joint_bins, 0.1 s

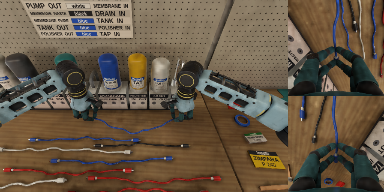R joints 72 39 -73 100 75 -98 38, 478 -150 100, 1 -3 -100, 94 35 0, 2, tips 19 -7 132, 19 11 132, -19 11 131, -19 -11 131. L joints 70 52 -70 102 77 -97 26, 482 235 101, 1 3 -100, -93 36 0, 1, tips 19 7 133, 19 -10 133, -19 -5 129, -19 6 129. Torso joints 706. Base. Head 0 45. Camera 136 0 568, 71 0 -71, 0 -100 0

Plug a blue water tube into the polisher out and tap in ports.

125 128 127 126 125 131 127 0 128 128 128 128 128 128 128 128 128 128 128 128 125 128 127 126 126 132 127 0 128 130 129 128 125 130 128 125 129 128 131 129 128 128 128 128 128 128
